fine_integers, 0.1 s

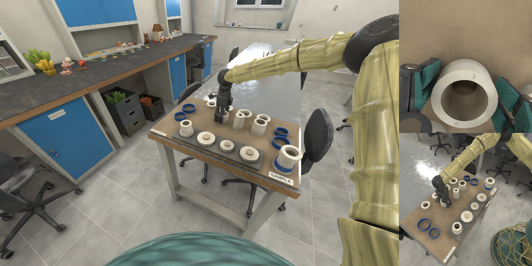R 845 -118 896, 0 0 -100, 89 -45 0, 81. Base. Camera 134 1 1400, 74 1 -67, 2 -100 0
84485,-11837,89579,-26752,-16398,-5,8074,0,0,0

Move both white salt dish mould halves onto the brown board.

84506,-11833,89605,-26770,-16409,-41,8773,-11,1,-1
